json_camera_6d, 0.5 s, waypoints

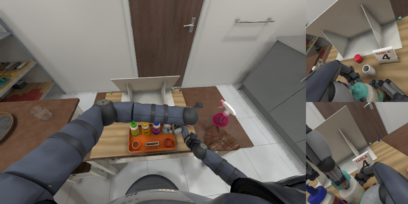R 92 141 678, -87 -4 49, 37 -71 59, 38, tips 15 18 124, 24 71 125, 6 72 125, -10 43 56, -22 42 51. L 86 106 635, 0 63 77, 59 62 -51, 28, tips 16 -24 124, 23 -67 125, 5 -66 125, -10 -40 59, -21 -40 53. Base. Camera 701, 0 -64 -77
{"right": {"position": [0.092, 0.141, 0.678], "rotation": [-0.330, -0.699, -0.634, 0.370, -0.714, 0.595], "gripper": 0.038, "thumb": [0.015, 0.018, 0.124], "index": [0.024, 0.071, 0.125], "middle": [0.006, 0.072, 0.125], "ring": [-0.010, 0.043, 0.056], "little": [-0.022, 0.042, 0.051]}, "left": {"position": [0.086, 0.106, 0.635], "rotation": [0.804, -0.459, 0.378, 0.595, 0.622, -0.510], "gripper": 0.028, "thumb": [0.016, -0.024, 0.124], "index": [0.023, -0.067, 0.125], "middle": [0.005, -0.066, 0.125], "ring": [-0.010, -0.040, 0.059], "little": [-0.021, -0.040, 0.053]}, "base": [0.000, 0.000, 0.000]}

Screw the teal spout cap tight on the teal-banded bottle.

{"right": {"position": [0.092, 0.141, 0.678], "rotation": [-0.330, -0.699, -0.634, 0.369, -0.714, 0.595], "gripper": 0.023, "thumb": [0.018, 0.047, 0.116], "index": [0.022, 0.057, 0.122], "middle": [0.006, 0.058, 0.121], "ring": [-0.011, 0.043, 0.056], "little": [-0.021, 0.042, 0.051]}, "left": {"position": [0.086, 0.106, 0.636], "rotation": [0.944, -0.252, 0.212, 0.329, 0.725, -0.605], "gripper": 0.013, "thumb": [0.018, -0.051, 0.115], "index": [0.021, -0.053, 0.121], "middle": [0.006, -0.052, 0.119], "ring": [-0.010, -0.041, 0.057], "little": [-0.021, -0.041, 0.051]}, "base": [0.000, 0.000, 0.000]}
